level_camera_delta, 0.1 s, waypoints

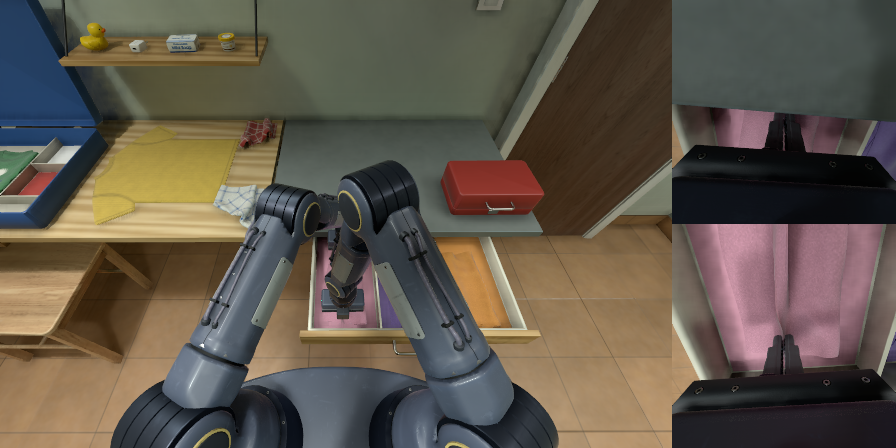R 17 831 315, 0 100 0, 100 0 1, 3. L 32 829 509, 0 100 0, 100 0 1, 3. Base. Head 0 52. Camera 1536, 0 79 61, 100 0 0

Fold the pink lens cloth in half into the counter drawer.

R500485500500502500497 L500490500500501501497 B499500500 E500500
